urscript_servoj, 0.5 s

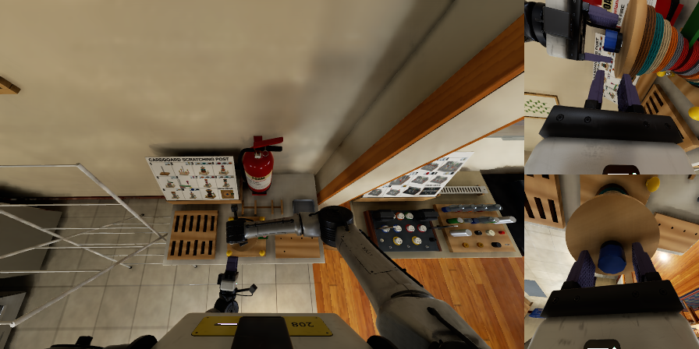R joints 37 4 -100 91 37 -82 72, 249 90 263, -1 1 -100, 41 -91 -1, 60. L joints -28 22 -54 82 -125 -68 45, 146 124 250, 100 -9 0, 0 -1 -100, 24. Torso joints 698. Base. Head 0 69. Camera 216 0 1073, 36 0 -93, 0 -100 0
servoj([0.6535, 0.0715, -1.7387, 1.5924, 0.6435, -1.4229, 1.2483]) # right
rq_move(92) # right
servoj([-0.4968, 0.3789, -0.9350, 1.4343, -2.1807, -1.1855, 0.7858]) # left
rq_move(189) # left
set_torso([0.698])
set_base([0.000, 0.000, 0.0000])
set_head([0.0014, 1.2014])

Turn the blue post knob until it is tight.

servoj([0.7654, 0.0437, -1.8705, 1.5871, 0.7477, -1.3412, 0.7253]) # right
set_base([0.000, 0.000, 0.0001])
